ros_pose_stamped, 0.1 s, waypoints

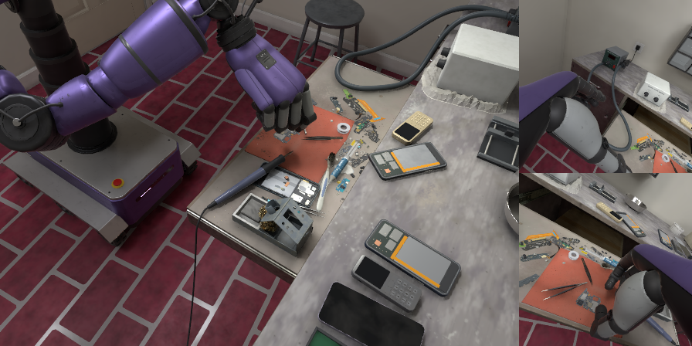R 862 74 59, 2 10 -99, 99 -13 1, 25, tips 29 46 196, 29 118 198, 11 76 130, -17 70 115, -37 68 104. L 740 506 269, 56 -56 -61, -67 -74 7, 168, tips 26 18 216, 37 -182 218, 7 -183 219, -22 -184 213, -49 -181 180. Camera 1205 -576 743, -33 54 -78, 84 55 2
right_pose: {position: {x: 0.8619, y: 0.0741, z: 0.0594}, orientation: {x: -0.749, y: -0.661, z: -0.041, w: 0.030}}
right_gripper: {position: 0.0249}
right_thumb: {thumb_x: 0.0289, thumb_y: 0.0459, thumb_z: 0.1955}
right_index: {index_x: 0.0292, index_y: 0.1183, index_z: 0.1981}
right_middle: {middle_x: 0.0106, middle_y: 0.0759, middle_z: 0.1301}
right_ring: {ring_x: -0.0172, ring_y: 0.0699, ring_z: 0.1153}
right_little: {little_x: -0.0370, little_y: 0.0684, little_z: 0.1040}
left_pose: {position: {x: 0.7396, y: 0.5060, z: 0.2695}, orientation: {x: 0.844, y: -0.308, z: 0.398, w: 0.187}}
left_gripper: {position: 0.1680}
left_thumb: {thumb_x: 0.0262, thumb_y: 0.0185, thumb_z: 0.2162}
left_index: {index_x: 0.0369, index_y: -0.1823, index_z: 0.2183}
left_middle: {middle_x: 0.0070, middle_y: -0.1829, middle_z: 0.2193}
left_ring: {ring_x: -0.0219, ring_y: -0.1840, ring_z: 0.2127}
left_little: {little_x: -0.0491, little_y: -0.1807, little_z: 0.1800}

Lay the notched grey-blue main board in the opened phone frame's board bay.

right_pose: {position: {x: 0.8656, y: 0.0950, z: 0.0216}, orientation: {x: -0.749, y: -0.661, z: -0.043, w: 0.025}}
right_gripper: {position: 0.0239}
right_thumb: {thumb_x: 0.0290, thumb_y: 0.0462, thumb_z: 0.1963}
right_index: {index_x: 0.0292, index_y: 0.1182, index_z: 0.1980}
right_middle: {middle_x: 0.0109, middle_y: 0.0758, middle_z: 0.1290}
right_ring: {ring_x: -0.0171, ring_y: 0.0697, ring_z: 0.1148}
right_little: {little_x: -0.0371, little_y: 0.0681, little_z: 0.1034}
left_pose: {position: {x: 0.7403, y: 0.5068, z: 0.2685}, orientation: {x: 0.844, y: -0.308, z: 0.398, w: 0.187}}
